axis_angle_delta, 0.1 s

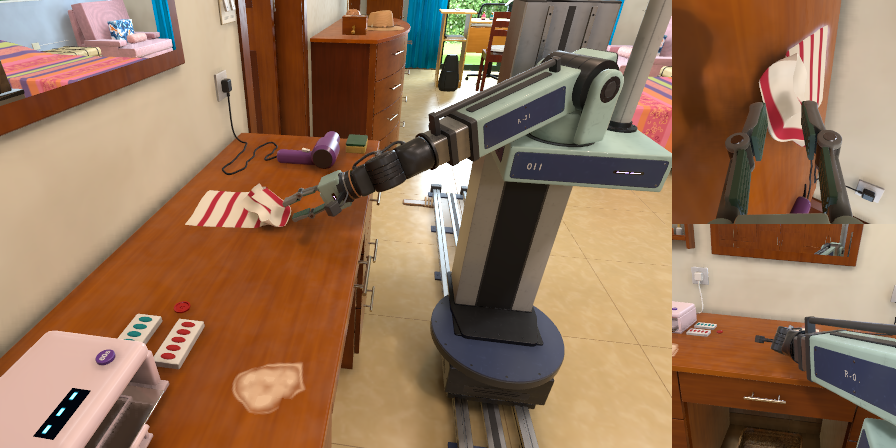R 304 -610 43, 0 -88 -47, 2 -47 88, 30. Base. Camera 1110 -388 505, -85 -13 -52, -16 99 1

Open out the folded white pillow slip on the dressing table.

position: -0.6 1.7 4.1; rotation: 0.97 0.12 0.19 1.5
base: 0.0 0.0 0.0
